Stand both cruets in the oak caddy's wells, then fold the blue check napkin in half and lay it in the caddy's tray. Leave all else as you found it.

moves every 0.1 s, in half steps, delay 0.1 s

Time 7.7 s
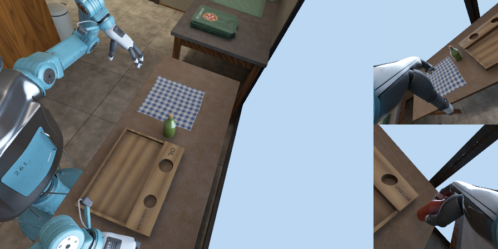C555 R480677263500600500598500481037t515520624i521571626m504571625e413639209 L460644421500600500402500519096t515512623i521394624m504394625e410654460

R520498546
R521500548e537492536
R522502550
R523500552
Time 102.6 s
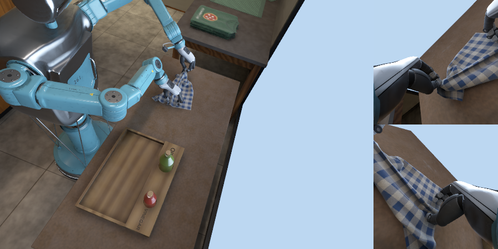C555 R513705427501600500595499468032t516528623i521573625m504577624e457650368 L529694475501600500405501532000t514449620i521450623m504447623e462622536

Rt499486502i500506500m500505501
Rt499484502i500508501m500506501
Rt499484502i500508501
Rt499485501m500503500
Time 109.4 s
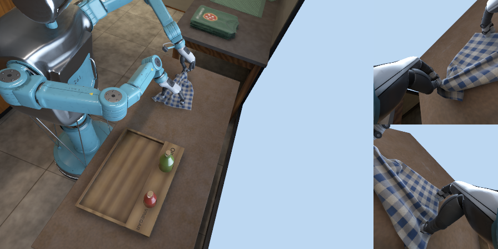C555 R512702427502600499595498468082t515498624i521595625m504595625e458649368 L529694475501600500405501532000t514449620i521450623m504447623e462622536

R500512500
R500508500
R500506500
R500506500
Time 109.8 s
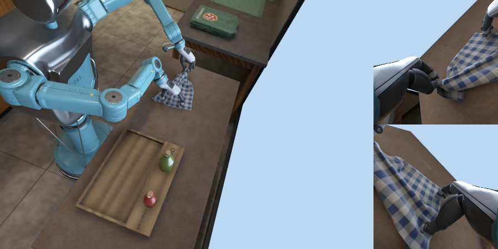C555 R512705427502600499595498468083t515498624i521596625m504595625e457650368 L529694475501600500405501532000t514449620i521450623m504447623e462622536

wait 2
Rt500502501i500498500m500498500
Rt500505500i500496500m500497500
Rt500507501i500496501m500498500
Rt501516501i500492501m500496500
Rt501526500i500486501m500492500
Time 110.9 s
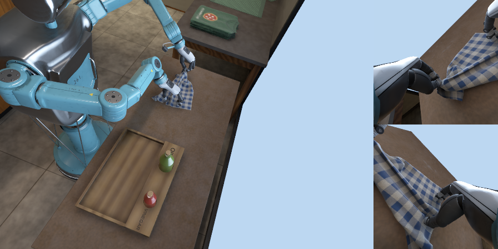C555 R512704427501600500595499469048t515519624i521577626m504585625e457650368 L529694475501600500405501532000t514449620i521450623m504447623e462622536

Rt499483501i500507500m500498501
Rt499473501i500513500m500505501
R497506502t499477499i500504500
Rt499482499i500501500m500501500 L500500500
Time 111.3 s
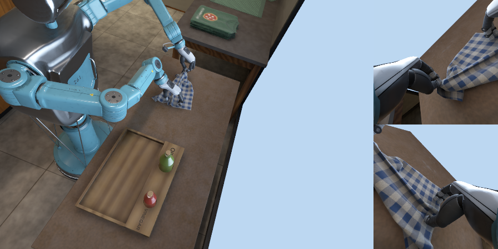C555 R513705427502600500595498468052t516516624i521583625m504583625e457650368 L529694475501600500405501532000t514449620i521450623m504447623e462622536

R497506502501500502500i500498500
Rt500501500i500496500m500496500
Rt500506501
Rt500513501i500496500m500495500
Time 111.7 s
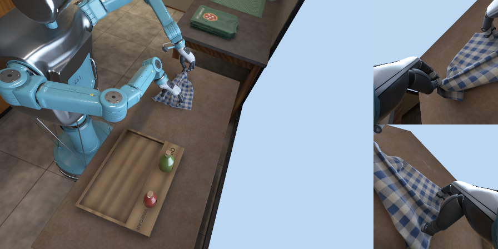C555 R512705427502600500595498468070t515500623i521584625m504586625e457651368 L529694475501600500405501532000t514449620i521450623m504447623e462622536

Rt500507501
R497506499t500511500i500496500m500495500
Rt501510500m500495500
Rt501512500i500496500m500495500
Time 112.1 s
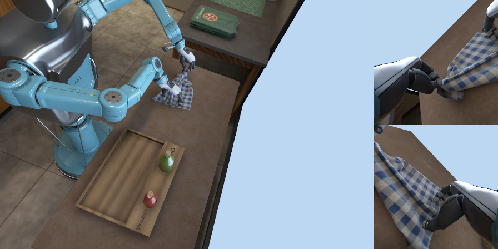C555 R512705427502600500595499468060t514507624i521580625m504582625e457651368 L529693475501600500405501532000t514449620i521450623m504447623e462622536

R500506500t501505500m500495500
Rt501500500i500495500m500495500
Rt500499500m500495500
Ri500496500m500494500
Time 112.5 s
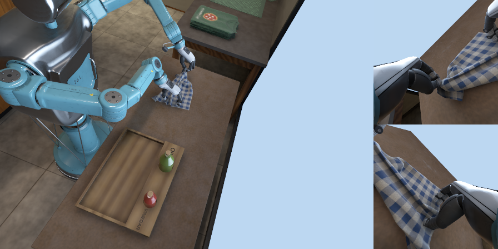C555 R512705427501600500595499468052t515511624i521575625m504579626e457651368 L529694475501600500405501532000t514449620i521450623m504447623e462622536

hold
R498506501499500503500i500496500m500494500
Rt501512499i500494499m500496499
Rt502524497i500488497m501492498
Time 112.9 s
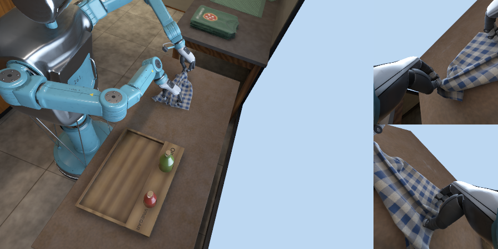C555 R512704427501600500595499468049t515510624i521570625m504576626e457651368 L529694475501600500405501532000t514449620i521450623m504447623e462622536

Rt503533493i499482495m501488497
Rt503530493i499484495m501488497
Rt502521494i500487497m500489498
Ri500491498m500491499
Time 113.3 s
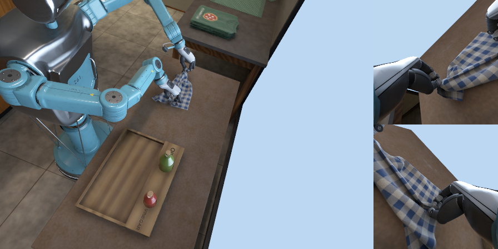C555 R512705427500600500595500468005t517540619i520554621m505564623e457651368 L529694475501600500405501532000t514449620i521450623m504447623e462622536

Ri500490497m500493499
Rt501512496i499488496m500494499
Rt500509497i499490497m500496500
R498500501i499489497
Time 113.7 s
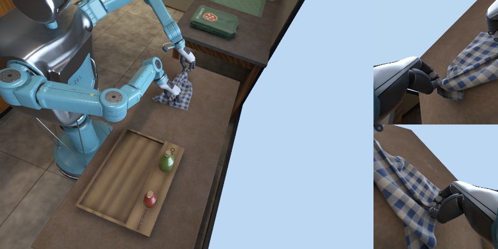C555 R512705427500600500595499468000t517540620i520553623m505555622e457651368 L529694475501600500405501532000t514449620i521450623m504447623e462622536

Rt500507498i500490497m500498501
Rt501508498i500490497
Rt501507498
Rt501512496i499487495m500496499
hold
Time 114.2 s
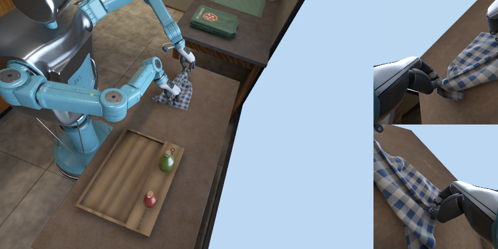C555 R512705427501600500595499468000t516539622i520552624m505553623e457651368 L529694475501600500405501532000t514449620i521450623m504447623e462622536

Rt502519493i499483493m500495499
Rt503521491i500482492m500495498
Rt503522491i499481492m500495498
Rt502523490m500494498
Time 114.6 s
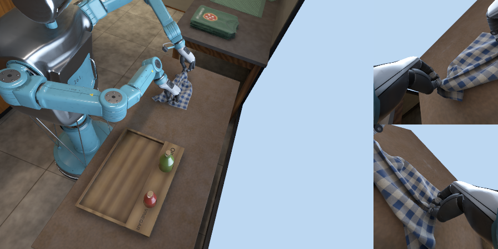C555 R512705427501600500595499468000t516539622i522550625m504550623e457651368 L529694475501600500405501532000t514449620i521450623m504447623e462622536

Ri497481491
Rt502524489i497480491
Rt502525488m501494497
Ri497479490
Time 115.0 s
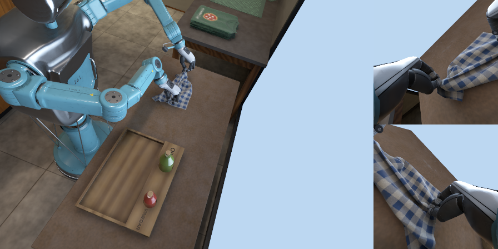C555 R512705427501600500595499468000t516538623i521550625m504548623e457651368 L529694475501600500405501532000t514449620i521450623m504447623e462622536

Rt503526488
Rm500494497
R498502501
R498498501t503527488
R500494500
R502488499
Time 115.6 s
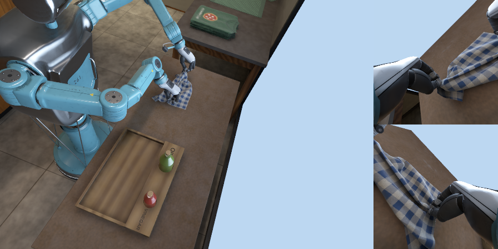C555 R512704427500600500595500468000t516538623i522549625m505548623e457651368 L529694475501600500405501532000t514449620i521450623m504447623e462622536

R500486500i497479489
R500484500m500493497
R500480500
R500478500
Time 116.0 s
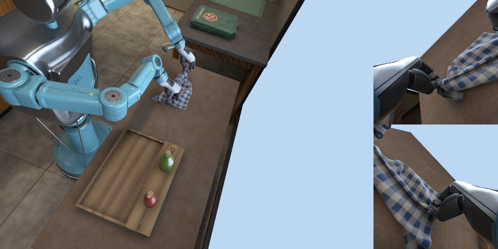C555 R512701427500600500595499468000t516539623i521550625m504547623e458649368 L529694475501600500405501532000t514449620i521450623m504447623e462622536

R500480500t503527488i497478489
R500480500
R500480500
R500482500
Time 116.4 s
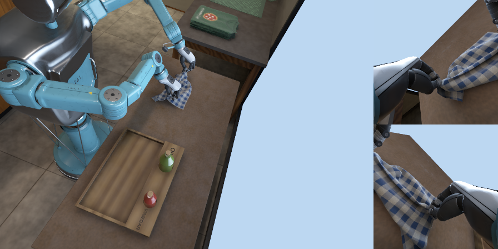C555 R512697427500600500595499468000t516539623i521550626m503547624e458647368 L529694475501600500405501532000t514449620i521450623m504447623e462622536

R500488500e502486499
R500494500
hold
hold
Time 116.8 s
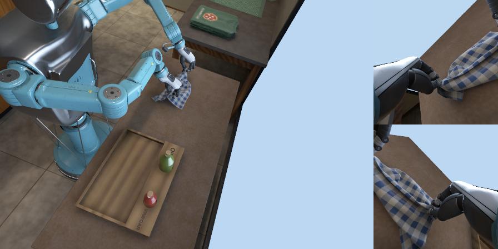C555 R512695427500600500595499468000t516539623i521550626m503547624e458645368 L529694475501600500405501532000t514449620i521450623m504447623e462622536

hold
R510508497
R518516495
R519520494
R517522493
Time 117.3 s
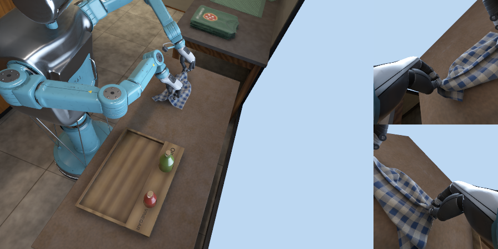C555 R513696426500600500595500468000t516539623i521550626m503547624e458646368 L529694475501600500405501532000t514449620i521450623m504447623e462622536

R515526494
R513528495
R509526499
R504522500
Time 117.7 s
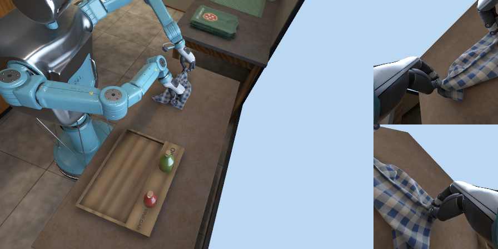C555 R517701425500600500595500468000t516539623i521550626m503547624e458649369 L529694475501600500405501532000t514449620i521450623m504447623e462622536

R502516499
R502512499501500502500
R503508498502500503500t502521492i498484493m501497498
R505506497501500506500t500509497i499496497m501503500
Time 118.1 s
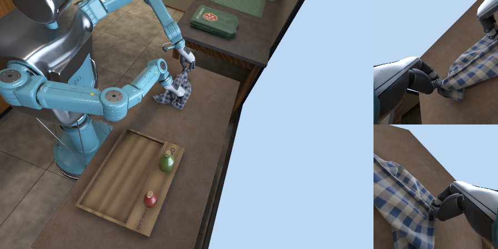C555 R518705425500600500595500468000t516539623i521550626m503547624e458650369 L529694475501600500405501532000t514449620i521450623m504447623e462622536

R507506496t500497501i500510501m501511502
R508506493t500499501i501508501m501507501
R506506494t500493501i501511499m501512501
R507506496t500496500i500507499m500508501
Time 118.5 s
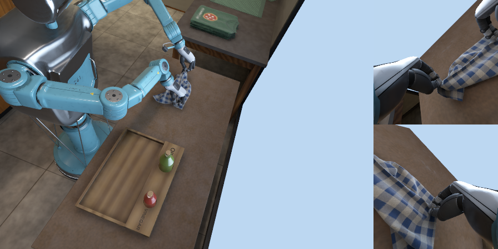C555 R518705425497600501595503469001t515538624i521554625m504554624e458650370 L529694475501600500405501532000t514449620i521450623m504447623e462622536

R507506496t499490500i500511499m500513501
R505506497t499494500i500503500m500504500
R505506497499500498500t499490500i500505501m500506500
R505506497t499491500m500505501
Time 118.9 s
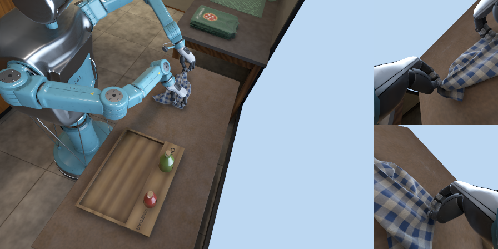C555 R520705424497600501595503468018t515531624i521564624m505564625e458650370 L529694475501600500405501532000t514449620i521450623m504447623e462622536

R505506497t499489500i500505501m499508501
R505504497t500491500i500506501m499507501
R507504496t500491500i500510501m499509501
R507504496t500497501i500511501m500509501
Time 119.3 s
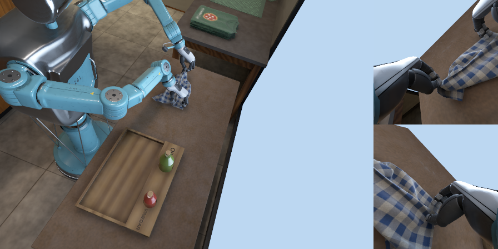C555 R520705424498600500595502469031t514521624i521564625m504568625e458651370 L529693475501600500405501532000t514449620i521450623m504447623e462622536

R507504496t500500501i500513501m500510501
R507506496t501501500i500514500m500511500
R509506495499502498500i500513500m500509500
R509506495t501499500i500511500m500508500
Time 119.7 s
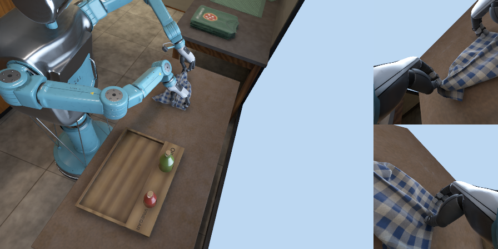C555 R522705424498600500595502469043t515518625i521574625m504576625e458651371 L529693475501600500405501532000t514449620i521450623m504447623e462622536

R508504498t501498500i500509500m500506500
R508504498t501497500i501508500m500507500
Rm500505501
R505504497t501496500i501506500m500505501
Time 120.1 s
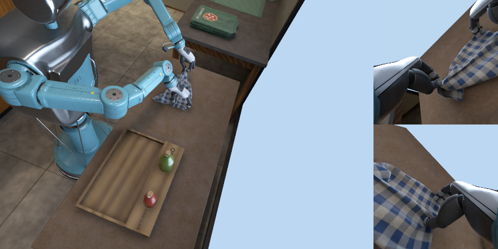C555 R523705423499600500595501468057t515513624i521585625m504584625e458651371 L529694475501600500405501532000t514449620i521450623m504447623e462622536

R507504496i500504500
R507506496t501495500i500503500m500506501
R508506498502500499500i500501500
R508504498t501495500m500508501
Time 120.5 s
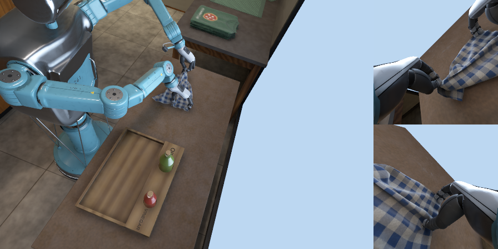C555 R524705423499600500595501468065t515509624i521590625m504586625e458651371 L529693475501600500405501532000t514449620i521450623m504447623e462622536

R507506496500500500500i500498500
R505506497t501497499m500508500
R505506497500500500500i500498500
Rt500499500
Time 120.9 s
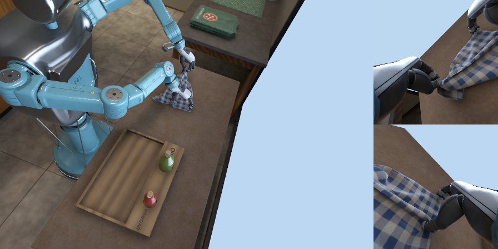C555 R525705422500600500595500468070t515504624i521589625m504588625e458651372 L529693475501600500405501532000t514449620i521450623m504447623e462622536

R502504499
Rt500502501m501505501
Rm501503501
Rt500506501i500496501m500500501
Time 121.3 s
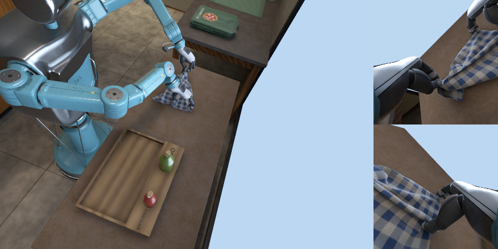C555 R525705422500600500595500468072t515503624i521588625m504591625e458651372 L529694475501600500405501532000t514449620i521450623m504447623e462622536

R502494499t500512500i500492500m500496500
R502482499499500498500t500521499i499487500m500493500e501484497
R503470498500500496500t501529496i499482498m500489499
R506466499499500494500t501525495i499483497m500487498
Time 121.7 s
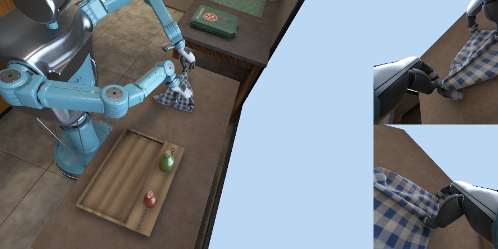C555 R526702422501600499595499468049t516518624i521578625m504586625e458649371 L530694475501600500405501532000t514449620i521450623m504447623e462622536

R510476497t499495500i501500500m500499500
R516486496498500497500t499487503m500498501
R514498497t499485503i501508502m500497501
R508508498
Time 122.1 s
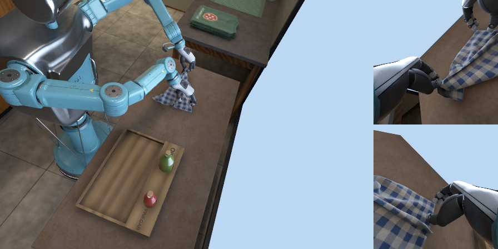C555 R528698421504600498595496468040t515522624i521573625m504580625e458647371 L529694475501600500405501532000t514449620i521450623m504447623e462622536

R505518497
R505526497
R502526499
R500522500
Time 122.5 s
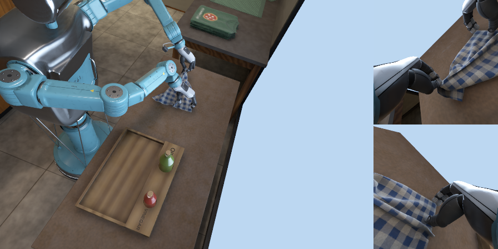C555 R529702421504600498595495468042t515519624i521575625m504575625e458648372 L529694475501600500405501532000t514449620i521450623m504447623e462622536

R500516500
R502512499
R504506500
R508506498
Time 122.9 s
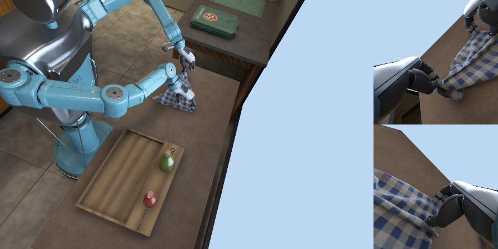C555 R529704421504600498595495468042t515518624i521575625m504575625e457650373 L529693475501600500405501532000t514449620i521450623m504447623e462622536

R510506497
R511506496t501503500
R513506495499500498500
R513506495t502506500
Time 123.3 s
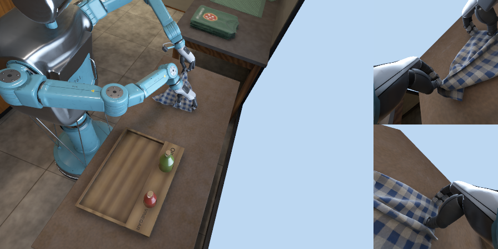C555 R531704420504600499595496468047t514514625i521575625m504575625e457650374 L529694475501600500405501532000t514449620i521450623m504447623e462622536

R513506495t502508500
R512506493t502509500
R512506493t502510499
R513506495t501510499
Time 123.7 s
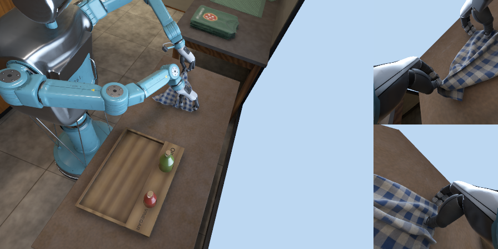C555 R533704420504600498595496468045t515515625i521575625m504575625e457650375 L529693475501600500405501532000t514449620i521450623m504447623e462622536

R513506495
R511506496t501508499
R511506496
R513506495
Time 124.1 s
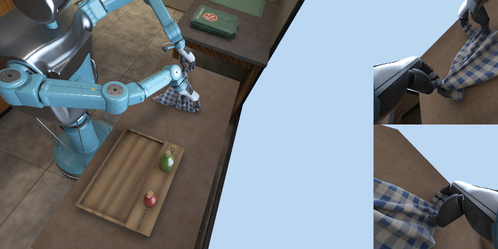C555 R535704419504600498595496468041t516519624i521575625m504575625e457651376 L529693475501600500405501532000t514449620i521450623m504447623e462622536

R512506493
R510504494t500505500
R509496495
R504486500t499501500i500503500m500503500
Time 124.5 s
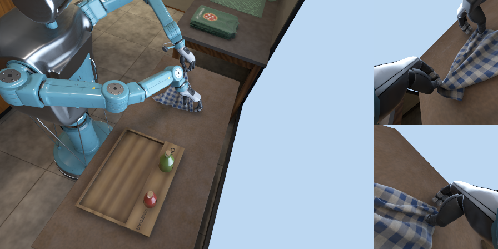C555 R538704418504600498595496468039t516521624i521575625m504575625e457651378 L529694475501600500405501532000t514449620i521450623m504447623e462622536

R495472503t499496500
R485464506t499494500i500501500m500501500e503476485
R469470511501500502500t500491500i500503500m500503500
R453482515502500503500t500493500
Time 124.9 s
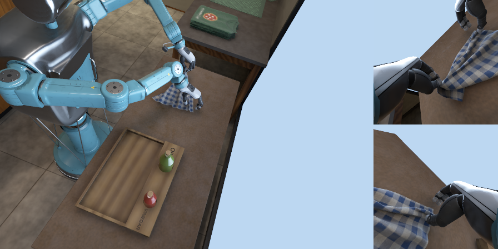C555 R536698419505600498595495468043t515519624i522577625m504577625e458648377 L529693475501600500405501532000t514449620i521450623m504447623e462622536

R437490522502500503500
R428496523500500504500e500494472
R434504522500500504500
R446508519
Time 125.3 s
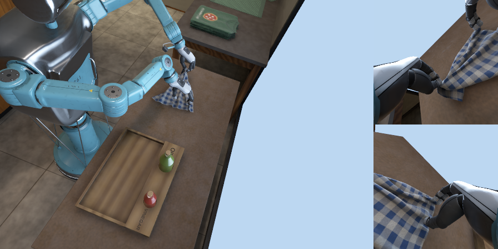C555 R522697423503600499595497468052t515514624i522580625m504580625e458646370 L529694475501600500405501532000t514449620i521450623m504447623e462622536

R469508511
hold
R500500500501500502500
hold
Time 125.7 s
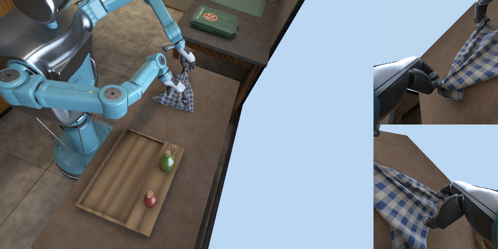C555 R517698425502600499595498468052t515513624i522580625m504580625e458647368 L529694475501600500405501532000t514449620i521450623m504447623e462622536

R500502500t500503500i500497500m500498500
R499512503t500505500i500498500m500499500
R498520504t501511499i499494499m500497499
R498524504t500501500i500499500m499500500
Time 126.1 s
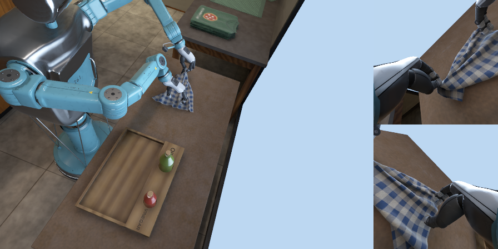C555 R517699426501600500595499468047t515517624i521578625m504579625e458647369 L529694475501600500405501532000t514449620i521450623m504447623e462622536

R498522501t500506500i500495500m500497500
R500520500t499496501i500501501m500499501
R500516500i500501500
R500512500
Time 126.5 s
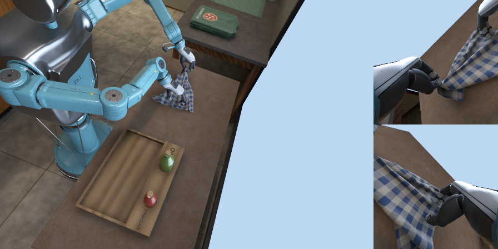C555 R516704426501600500595499468041t515520624i521575626m504577625e457650369 L529694475501600500405501532000t514449620i521450623m504447623e462622536

R500510500t500498500
hold
Rt500501500
R502506499t501505500i500497500m500498500
R503506498t501510498i500494499m500497499
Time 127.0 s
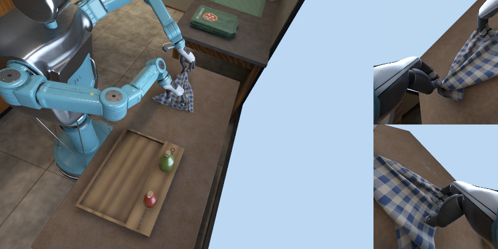C555 R516704426501600500595499468044t515518624i521576625m504577625e457651369 L529694475501600500405501532000t514449620i521450623m504447623e462622536

R505506497t502518496i500489498m500494498
R505506497t502527493i499485497m500491498
R505506497t502525493i499486497m500491498
R503502498i499489498m500492499
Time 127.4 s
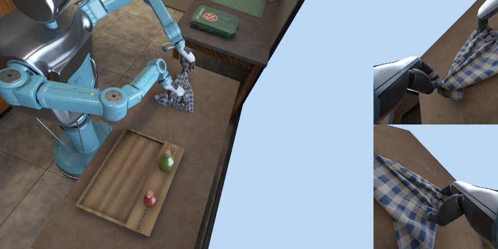C555 R517705426501600500595499468021t516533621i521566623m504572624e457651369 L529694475501600500405501532000t514449620i521450623m504447623e462622536

R502502499t500505499i500495499m500494499
R504502500t500498502i500499500m500496500
R506500499t499495503i500501501m500499501
Rt499494503
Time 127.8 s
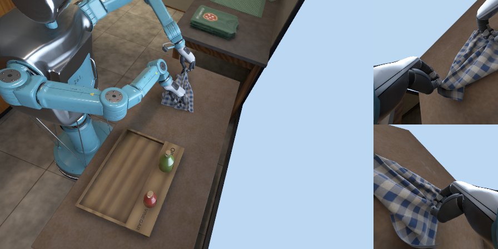C555 R518705425501600500595499468002t516544619i520558622m504563623e457651370 L529694475501600500405501532000t514449620i521450623m504447623e462622536

R503500498t499493503i500503502m500501502
R505502497t499489504i501505502
R505502497i501506502m500502502
R505504497t500494502i501503502m500500502
